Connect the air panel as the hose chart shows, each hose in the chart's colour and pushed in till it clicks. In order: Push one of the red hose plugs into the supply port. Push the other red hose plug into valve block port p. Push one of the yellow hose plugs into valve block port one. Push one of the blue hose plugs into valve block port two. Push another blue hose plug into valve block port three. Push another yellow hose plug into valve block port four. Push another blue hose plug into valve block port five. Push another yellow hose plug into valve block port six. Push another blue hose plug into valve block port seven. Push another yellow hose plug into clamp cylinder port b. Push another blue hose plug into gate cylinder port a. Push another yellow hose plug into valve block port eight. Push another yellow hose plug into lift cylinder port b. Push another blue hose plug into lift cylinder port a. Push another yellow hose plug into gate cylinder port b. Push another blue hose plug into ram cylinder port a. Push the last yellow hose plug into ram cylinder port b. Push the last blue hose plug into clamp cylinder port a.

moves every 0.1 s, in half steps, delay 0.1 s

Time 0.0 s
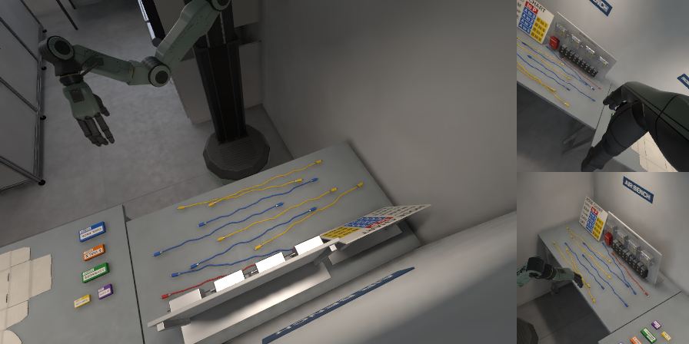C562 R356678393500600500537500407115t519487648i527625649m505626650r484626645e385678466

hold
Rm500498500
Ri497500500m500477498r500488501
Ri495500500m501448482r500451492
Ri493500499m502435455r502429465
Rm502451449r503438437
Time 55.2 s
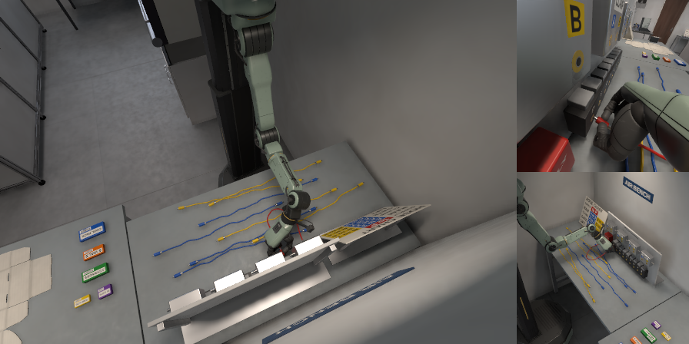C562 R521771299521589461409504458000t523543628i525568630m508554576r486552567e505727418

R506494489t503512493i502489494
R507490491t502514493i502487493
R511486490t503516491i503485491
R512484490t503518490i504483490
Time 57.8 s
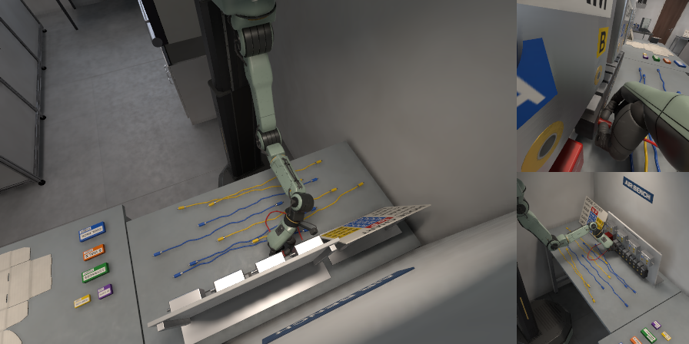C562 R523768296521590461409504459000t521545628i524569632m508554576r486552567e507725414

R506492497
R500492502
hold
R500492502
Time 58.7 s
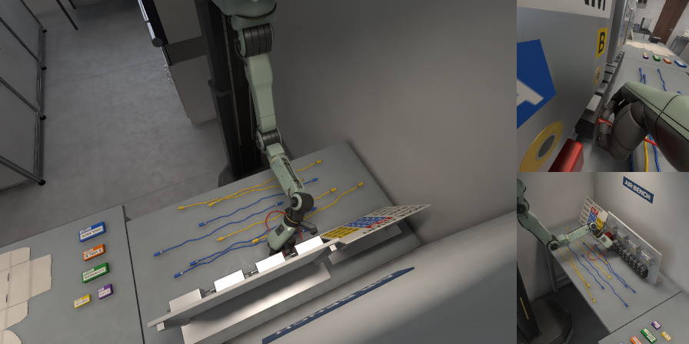C562 R523768296521590461409504459000t521545628i525569632m508554576r486552567e507725415

Rt500499500
R502498502t501499499i500501499
Rt500498500i500501499
Rt500495500i499504499m500500501r500500501
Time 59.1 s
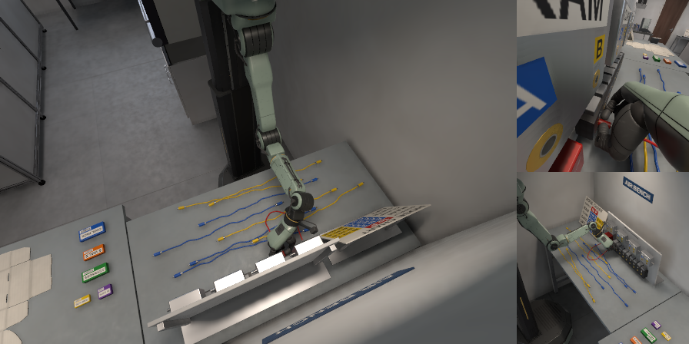C562 R523767296522589461409504458000t521543628i524572632m508554576r486552567e507725415

Ri499504499m500499506r500498505
Rt501497500i500502499m500498509r501497508
Rm500498509r501497508
R498494502m500500507r501498507
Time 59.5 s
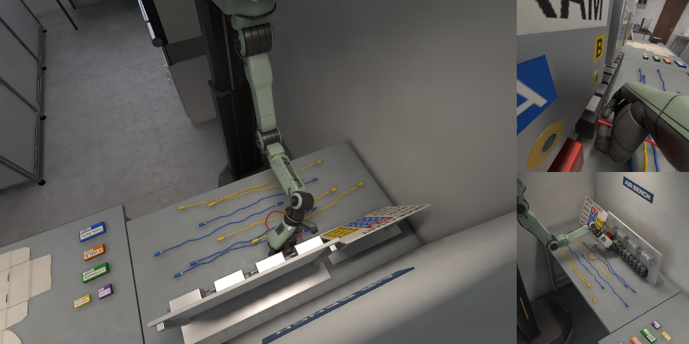C562 R523767296522589461409504458005t521539628i524575631m508552583r486550573e507725415

R495480509i500499500m500501505r500499505
R489472520
R485470533
R477472546
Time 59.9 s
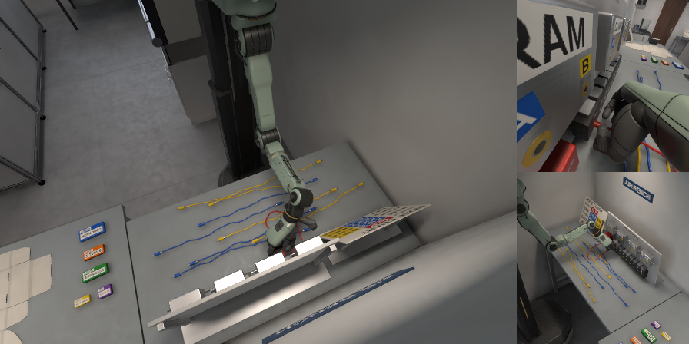C562 R521763300522589461409504458005t522539628i524574631m508553589r487548579e506726417

R466476554500502500500
R464484549502510500500
R469494532502524500500
R474502514502534500500
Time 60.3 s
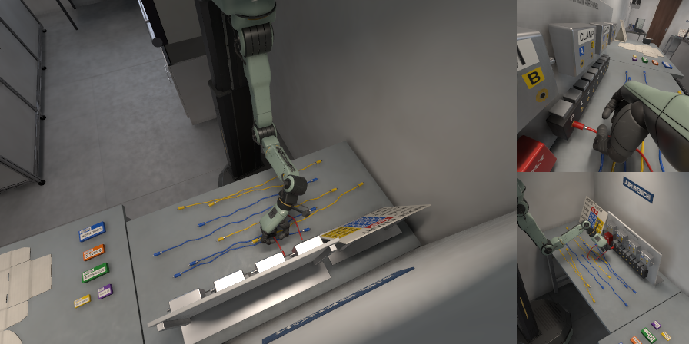C562 R514758310520589460407504464005t522539628i524574631m508553589r487548579e502730426

R474504504502538500500
R474506502502538500500
R474510504502538500500
R476512504502538500500
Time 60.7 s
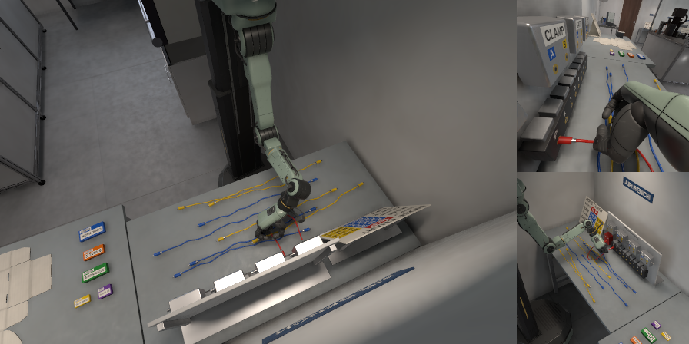C562 R508759312509590456401505491005t522539628i524574631m508553589r487548579e504728422

R478514502502536500500
R482518499502536500500
R484522501504536497500
R484524503504536497500
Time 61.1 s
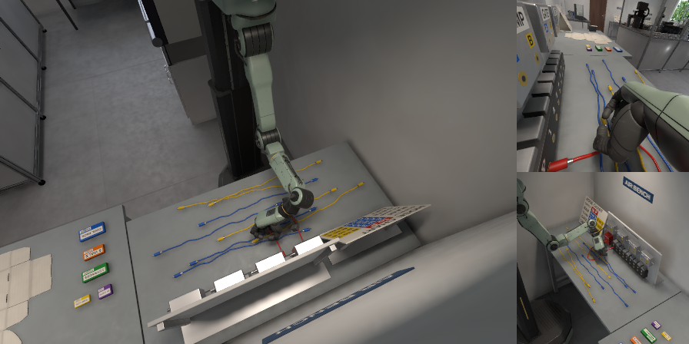C562 R503763312497590456402506519005t522539628i524574631m508553589r487548579e506725415

R486524500502536500500
R486524500502538500500
R486526500502536498500
R488528500502536498500
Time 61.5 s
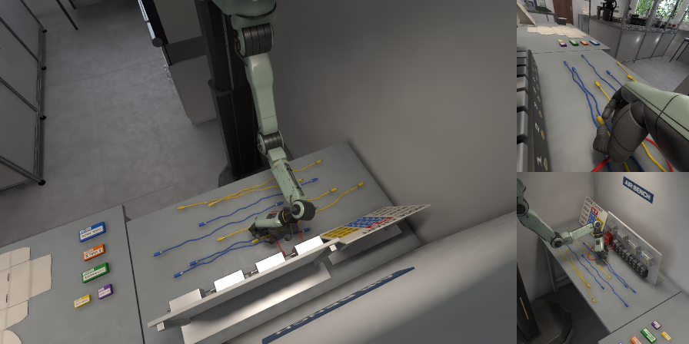C562 R499769312486591460412507546005t522539628i524574631m508553589r487548579e509721407

R488528500504536499500
R490520500502528500500
R496510501
R500502502502502498500
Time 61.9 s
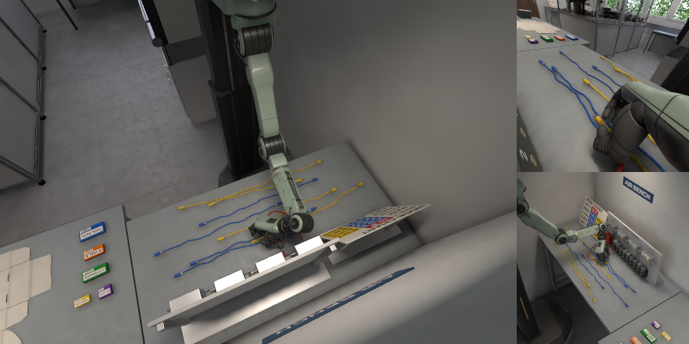C562 R497774312478591465424507565005t522539628i524574631m508553589r487548579e510715398

R500498502
hold
hold
R486512502500500502500t500498501i500502500
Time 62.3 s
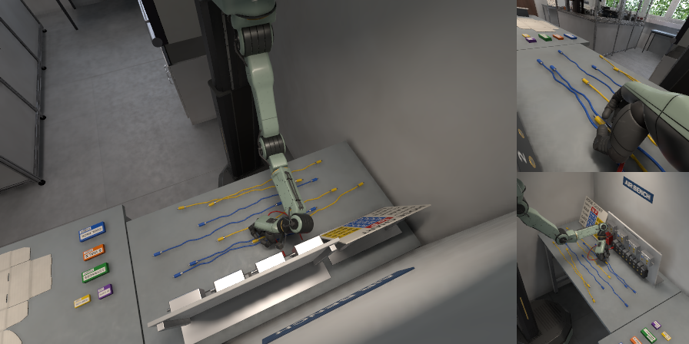C562 R497774313479591465424507565005t522539628i524574631m508553589r487548579e510715397

R475524506501500504500
R481526507t500498500
R493522507
R496514515500506500500
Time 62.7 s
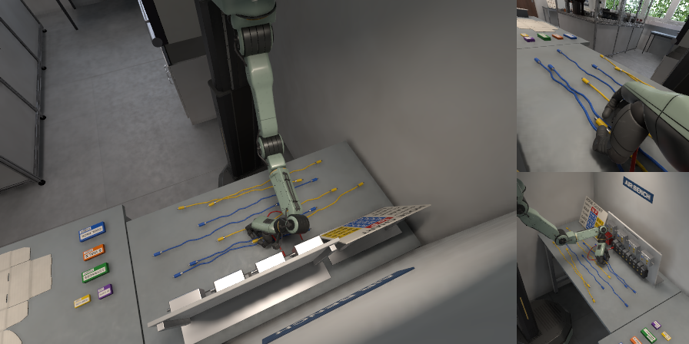C562 R493779314477591466424505565008t522537629i524576631m508553589r487548579e509716398

R494506523500510500500
R493500530500512500500
R489500534500512500500
R488500537500512500500
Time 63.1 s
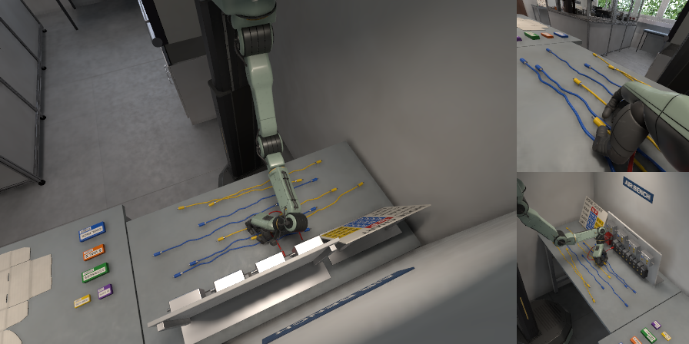C562 R492780319474591467429505571008t522537628i524576631m508553589r487548579e508717400

R490500536502512500500
R495498521
R498496502
R504498485
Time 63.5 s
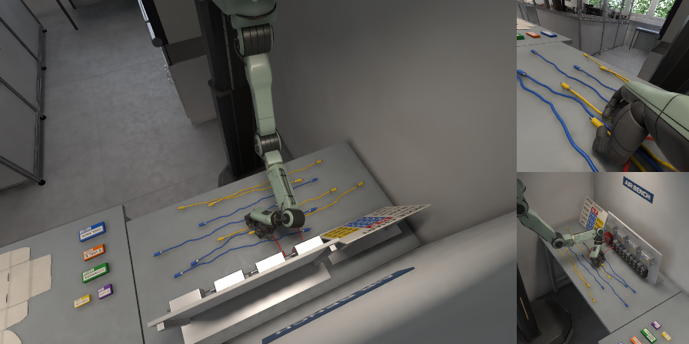C562 R490779325473591470434505575009t522537628i524576631m508553589r487548579e506720404

R510498472500498500500
R512500465
R511502466500498500500
R507506479
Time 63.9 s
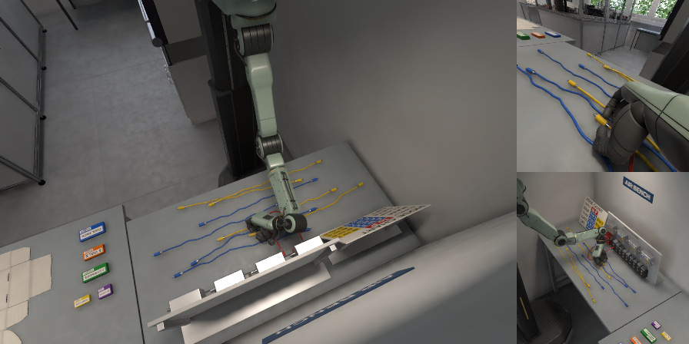C562 R492780319473591469433505574009t522537628i524576631m508553589r487548579e508717399

R501512494
R497510505498500498500
R497504507
R497504507498500498500
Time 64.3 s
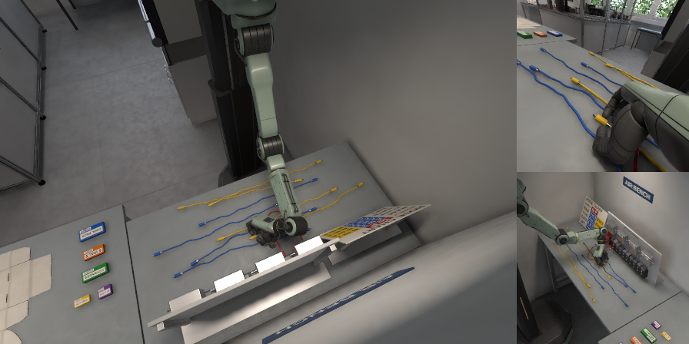C562 R492781318473591469433506574008t522537628i524575630m508553589r487548579e508715397

hold
Ri499503501
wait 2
R496502501i498504501
R492502499
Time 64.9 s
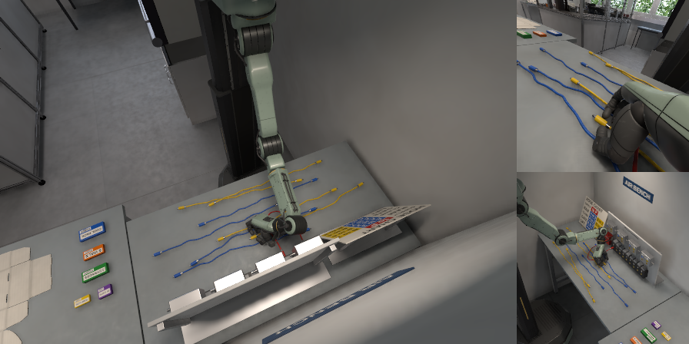C562 R492781318474591468433506574008t522537628i524574630m508553589r487548579e508716398

hold
R496504501i499503501
R498506500
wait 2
Rt500503500i500498501
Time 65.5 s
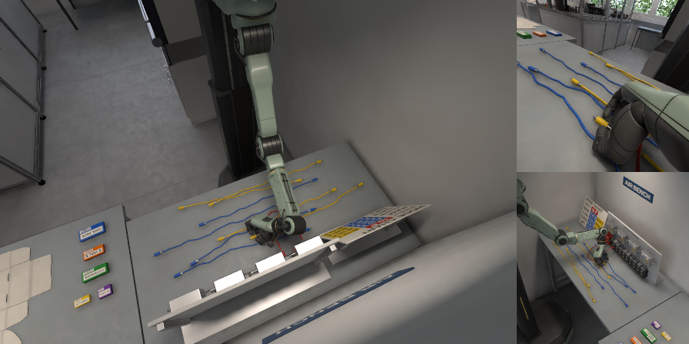C562 R491781318473591468433506574009t522537628i524576630m508553589r487548579e508715397

R498506500t500504500i500496500
Rt500504500
Ri500496500
Ri500496500
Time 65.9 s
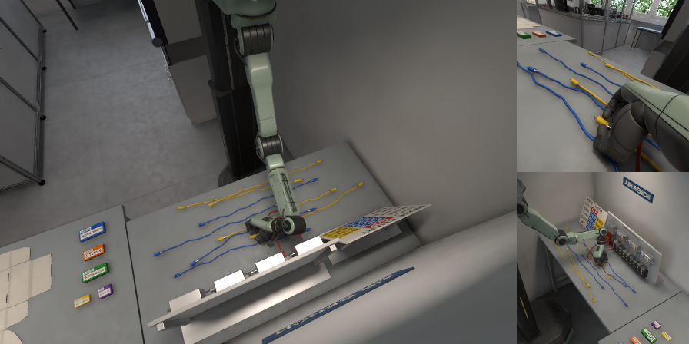C562 R491781318473591469433506574004t522540628i524574630m508553589r487548579e508716398

R501502496500496498500t500502500i500496500
R501480496497486496500t500502500i500501500
R501454496497478496500t500503500i500501500
R501450496497470496500t501503498i501496498
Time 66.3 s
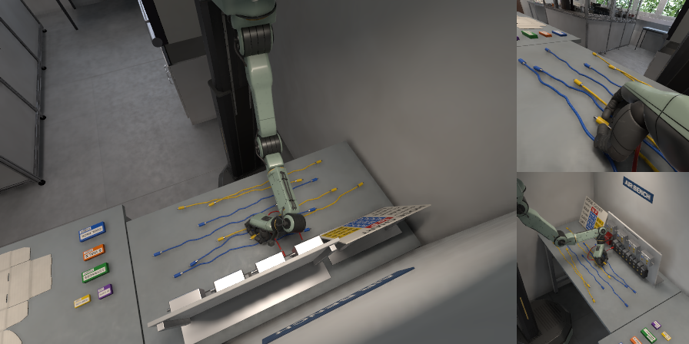C562 R491778318477591466428507569001t522542629i524572630m508553589r487548579e507717400

R505460491497464496500t502511494i503486494m500500497r500501497
R508470487497462496500t503518489i504480489m500500496r500500496
R512472484497462496500t503520488i504481488
R513474484497462496500t503522487i503480488m500500496r500500497
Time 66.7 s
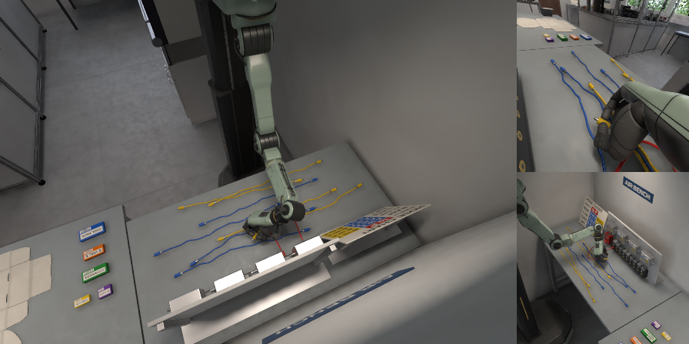C562 R493769315490591461413511548000t523543628i525569630m508553586r487549576e505722408

R518474485497464496500m500500496r500500497
R520478487497464496500r500500497
R524480488497462496500m500500496r500501497
R527484489497462496500m500500496r500501497
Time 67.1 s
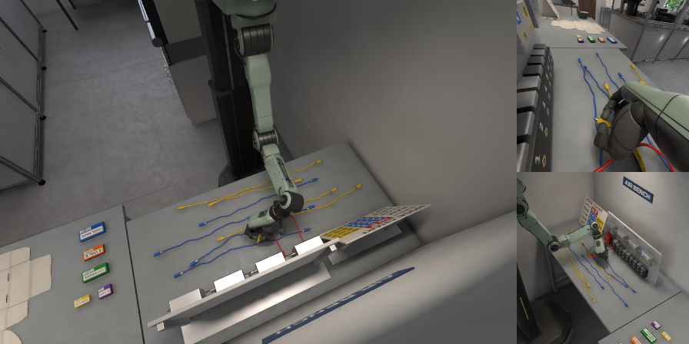C562 R498764312504591459403514521000t523543629i526569630m508553582r487549573e504725413

R529488489495464495500
R524496488495464495500m500500497r500501497
R522502484497462494500
R515510479497462496500m500501498r500501498
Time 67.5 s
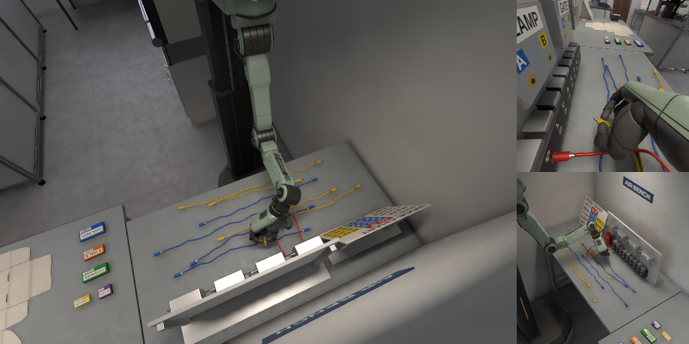C562 R504762309519590460402518493000t523544629i526569630m508553577r486550569e502727418

R510516476497462496500
R510520472497464494500r500501499
R508520474497466494500
R504512485498478498500
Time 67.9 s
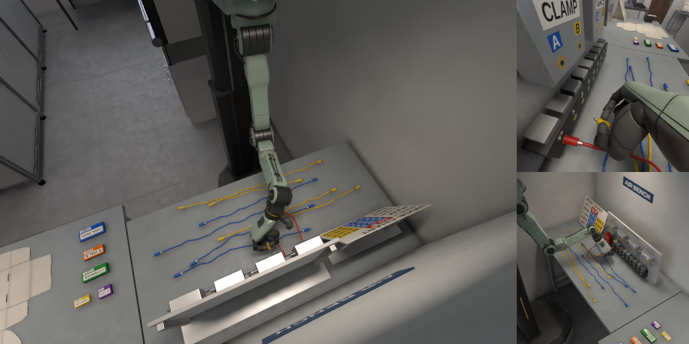C562 R508766304533588466409520465000t523544629i526569630m508554576r486551568e499728420

hold
hold
hold
hold
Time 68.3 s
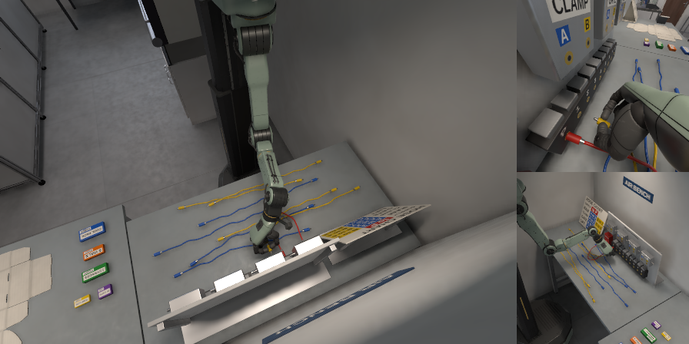C562 R508766302535588468411520459000t523544629i526569630m508554576r486551568e498728420

hold
R501502496500500498500
R509514478498500498500
R516522463495500497500
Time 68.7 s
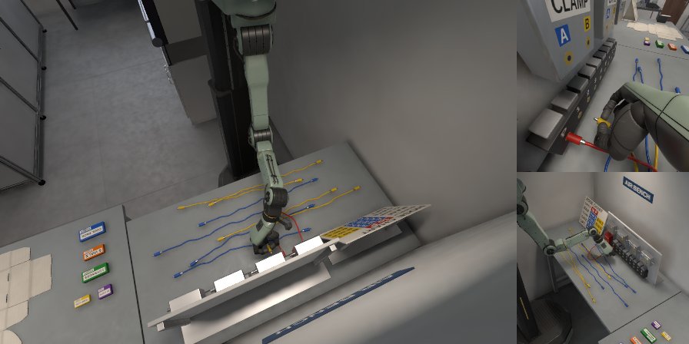C562 R508767301536587467411521459000t523544629i526569630m508554576r486551568e498728420

R516516465
R510506476
R506500485
R504500489
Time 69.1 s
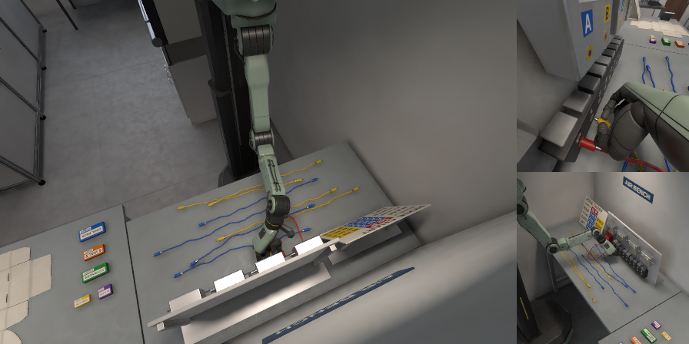C562 R511770295537586466411521459000t523544628i526569630m508554576r486551568e500726415

R506500489
R506500489
R506496489
R504492489
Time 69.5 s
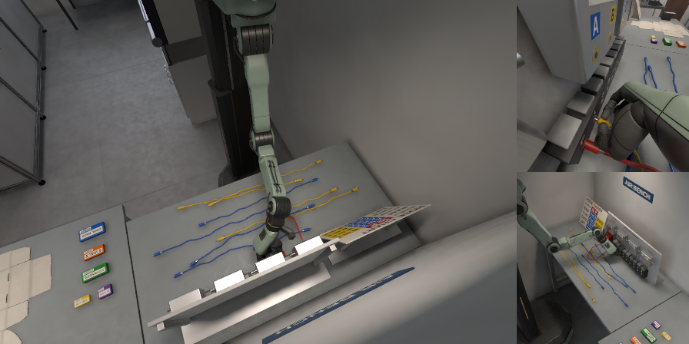C562 R512770293537586466412521458000t522544628i525569631m508554576r486551568e500725413

R506488489
R506484489
R507484491
hold
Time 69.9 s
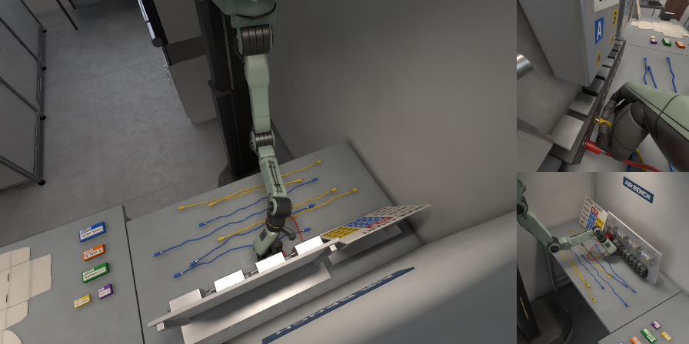C562 R512769293537587466411521459000t520545628i525569631m508554576r486551568e500725412

R505488491
hold
R505488491498500500500t507520488i504480486
R510484486
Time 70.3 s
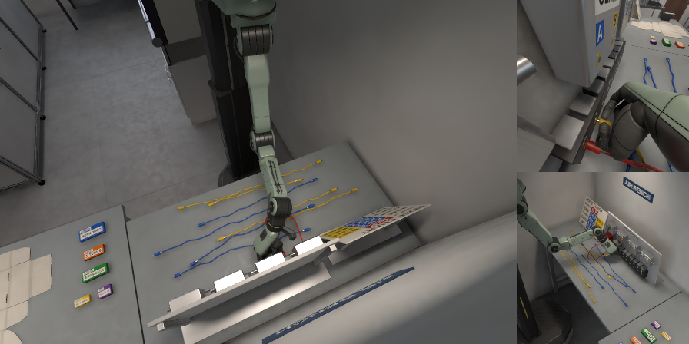C562 R512769293537587466411521459000t520545628i525569631m508554576r486551568e500725412

R515482481
R517484479
R518486477t505520488
R516484477
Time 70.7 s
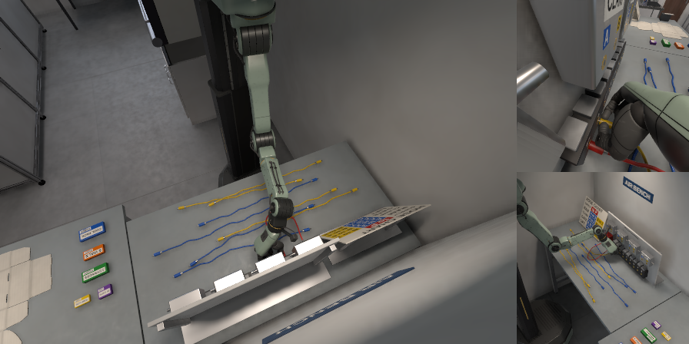C562 R513768292536587466411521460000t521545628i524570631m508554576r486551568e501724411

hold
R507486491
R502488498
R498488502
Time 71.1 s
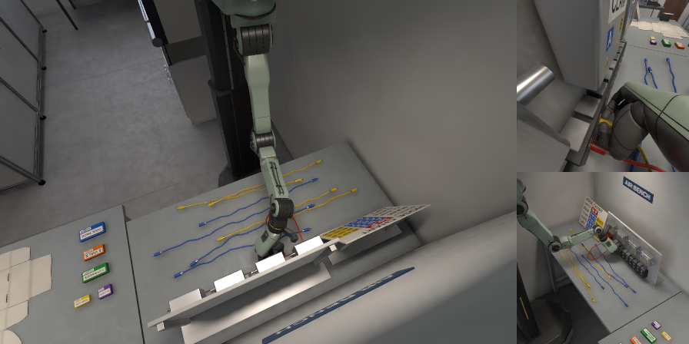C562 R513768291536587466411521460000t521545628i524570632m508554576r486551568e501724410

R497490505
R497490507
hold
R499490504
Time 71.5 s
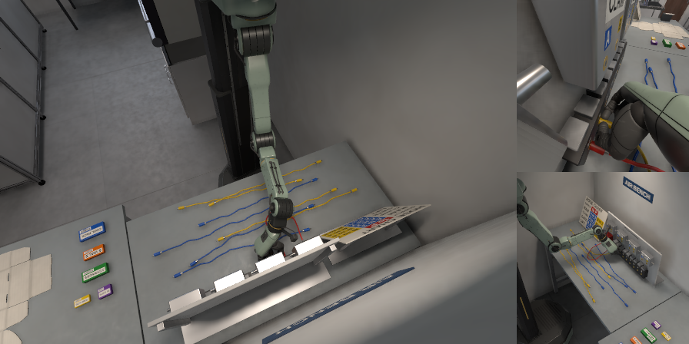C562 R513768292536587466411521459000t522545628i524570632m508554576r486551568e501724411

hold
hold
hold
Rt503517489i504481488
Rt501507496i502492496
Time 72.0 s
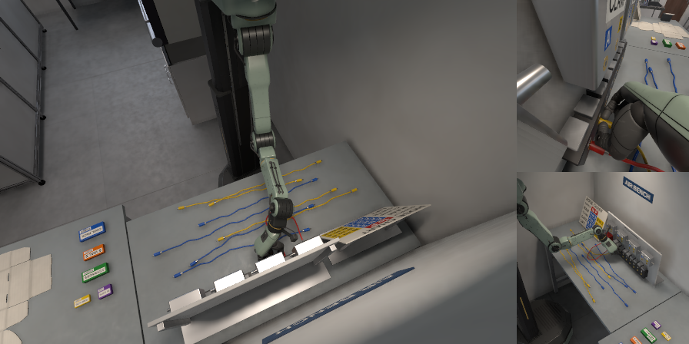C562 R513768292536587466411521459000t522545628i524570632m508554576r486551568e501724411

Rt500499500i500501500
hold
Rt500499500
Rt500499500i500501500
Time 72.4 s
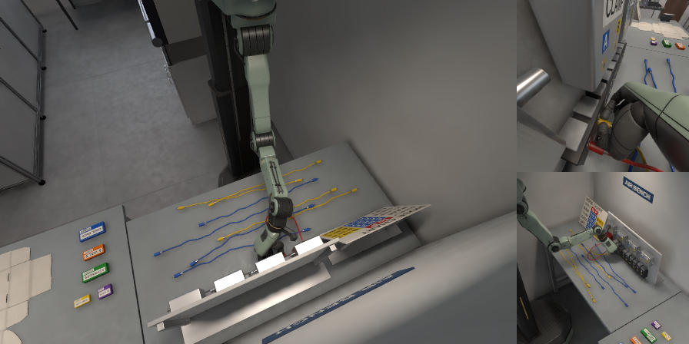C562 R513767292536587466411521459000t522544629i524571632m508554576r486551568e501724411

Rt500497499i500502499
Rt500495499i499504499
Rt500496500i499503499m500499504r500499503
Ri500501500m500498508r500498507
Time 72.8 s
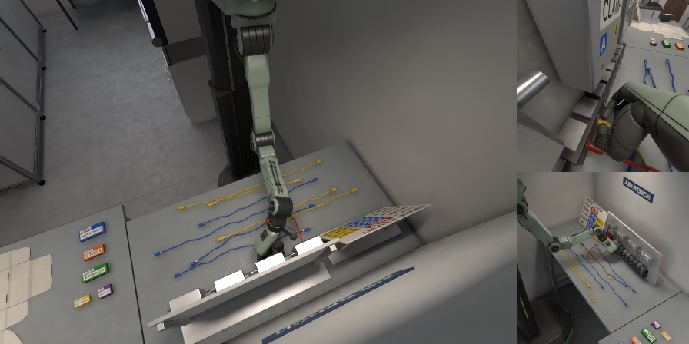C562 R513767292536586465411521459003t522541628i524573631m508554576r486551568e501724412

Ri500499500m500498509r500497508
R495488505m500500507r500498508
R490476512m500501506r500499505
R484470525r500500504
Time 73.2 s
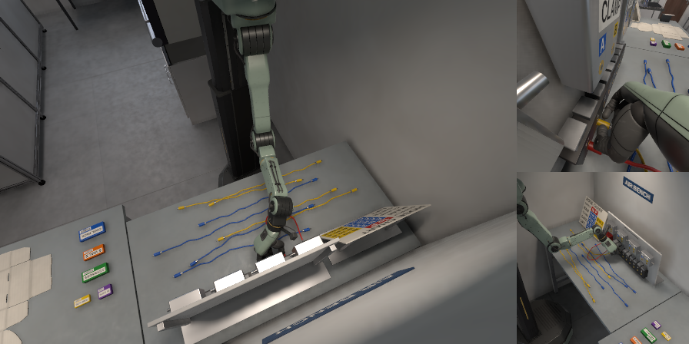C562 R512766293536586465411521459005t522539629i524574631m508552585r487548576e501725412

R476468540
R464470551500502500500
R451476557502506500500
R429484546503518504500
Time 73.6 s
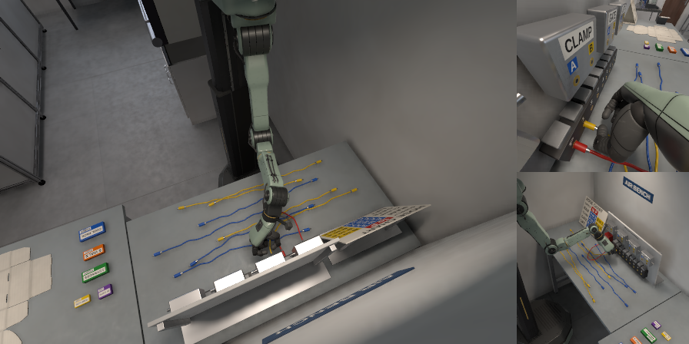C562 R507759301536586465411521459005t522539629i524574631m508553589r487548580e498728419

R407490526503530506500
R396494511505536505500
R394496508505538505500
R391496506503538508500
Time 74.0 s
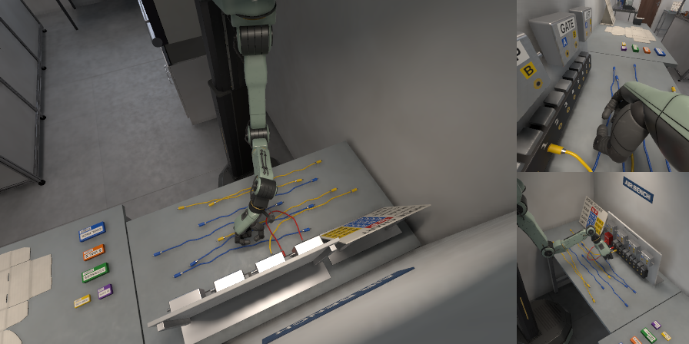C562 R488756308527588461404519478005t522539629i524574631m508553589r487548580e495729422

R391496506503540508500
R391494506503540508500
R393496506503538508500
R427496502503526506500
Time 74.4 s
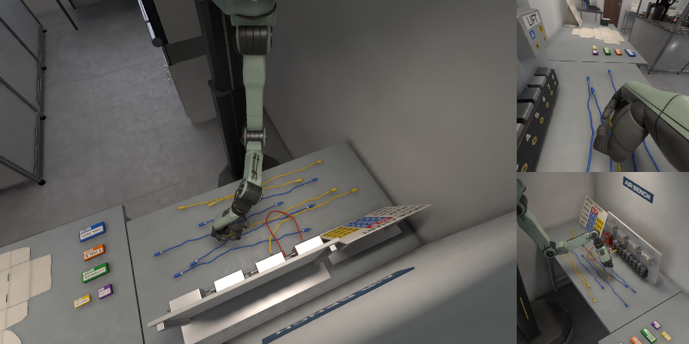C562 R463755309511590457401515506005t522539629i524574631m508553589r487548580e491727417

hold
R496500501
R502500502
hold
